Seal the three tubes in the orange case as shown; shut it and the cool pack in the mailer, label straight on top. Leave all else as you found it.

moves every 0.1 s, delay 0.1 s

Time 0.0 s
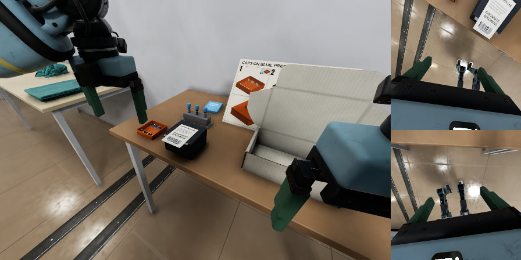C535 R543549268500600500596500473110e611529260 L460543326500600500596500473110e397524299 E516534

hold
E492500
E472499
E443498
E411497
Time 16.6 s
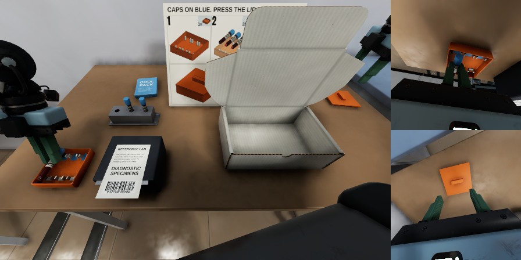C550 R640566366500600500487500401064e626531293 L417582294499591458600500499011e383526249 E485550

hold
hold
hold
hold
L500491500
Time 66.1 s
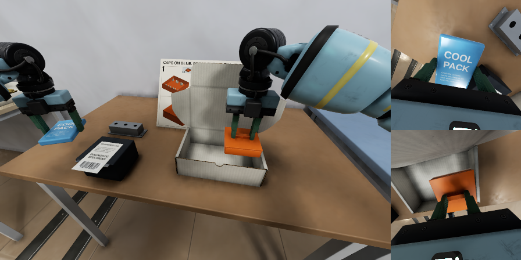C535 R538564334500600500599500484039e589527279 L397570348500600500597500523084e376533276 E510535

hold
hold
hold
R502507507
R505517512
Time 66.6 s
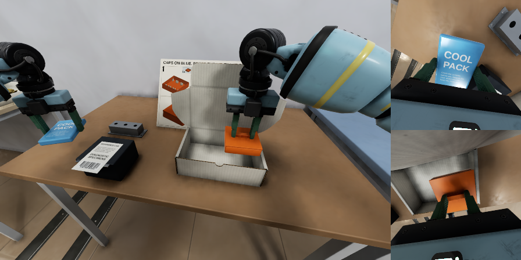C535 R538565336500600500599500484039e588528280 L397570348500600500597500523084e376533276 E510535

R503528509
R501534502e504513502
R500535499
R500531499
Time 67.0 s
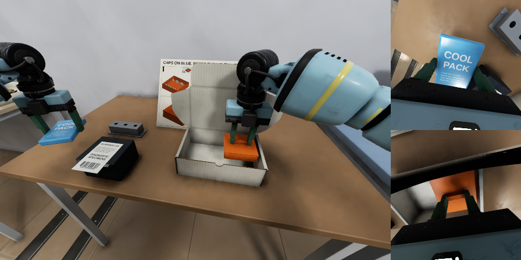C535 R539580338500600500599500484039e589535281 L397571348500600500597500523084e376533276 E510535

R501524499
R501515500500500500515
R500507499500500500513
hold
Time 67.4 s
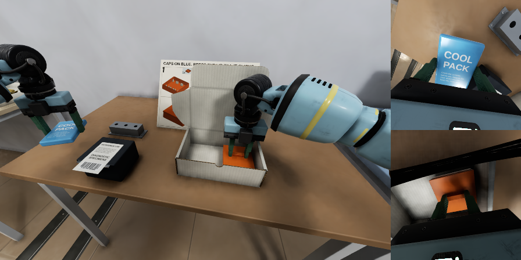C535 R539588338500600500599500484050e590539281 L397571348500600500597500523084e376533276 E510535

hold
hold
hold
R500486500
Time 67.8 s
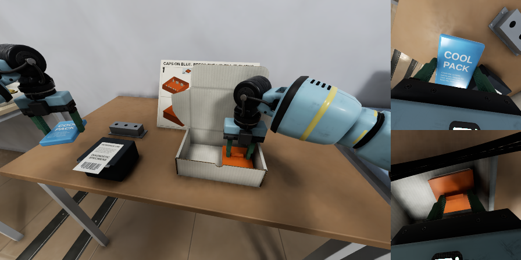C535 R539588338500600500599500484052e590539281 L397571348500600500597500523084e376533276 E510535

R501471500
R503462499499503501500
R507463498498506503500 L502499500
R517472494495513506500 L512500499500501500500
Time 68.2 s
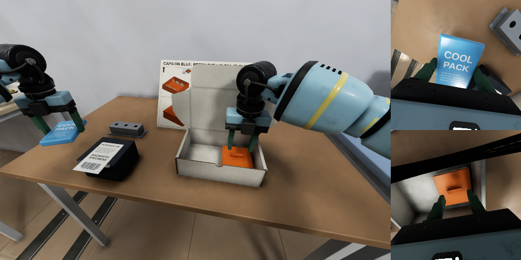C535 R541573338498600499598502480052e590532280 L398571348500600500597500524084e376533276 E510535

R527483491493519509494 L524500499500503500500
R531489489492522511500 L540499498500504500500
R531491489492523511491 L553498497500505500500
R529490490492523510500 L557499496500506500500
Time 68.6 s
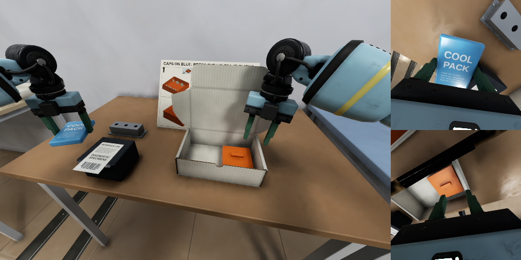C535 R551567334483598491588511453040e603533275 L411571348500600500598500519084e380532280 E510535

R528489492492523511494 L558500496500506500500
R526489495492522511500 L558500496500506500500
R525490498492522511495 L558499496500506499500e526492519
R523490501492523511500e518501487 L558499496500506499500
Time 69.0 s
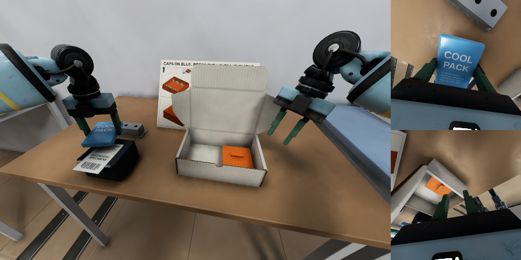C535 R565561331461592489560516422029e613535268 L440571346500600500600500509084e390530289 E510535

R521488504492523510500 L558499496500506500500
R518486508493522510500 L557498496500506500500
R517489510493522511497 L555499497500505500500
R517489512493523511507 L556499497500505500500
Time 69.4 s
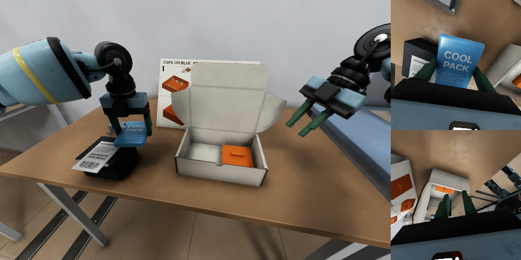C535 R573555333444583496526513404026e618534264 L465570344499600500600501500084e405527297 E510535

R517489513492523511500 L558499496500506499500
R516490513493521510500 L557498496500506499500e544494512
R514491513494519509496 L555499496500506500500e546493509
R510493509495515507500 L552499496501505500500
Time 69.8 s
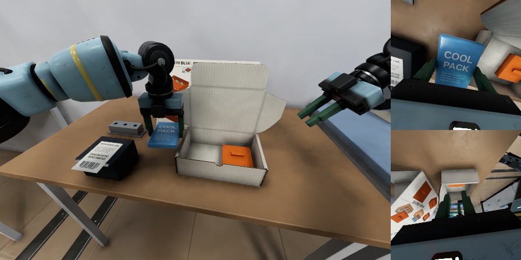C535 R580552339433574506496504400024e620535262 L488570343500600499600500492084e426525303 E510535

R506496505497509504500 L546499497501505500500
R503497503499504502500 L538498497500504499500
L529499497500503499500
L520500499500502500500
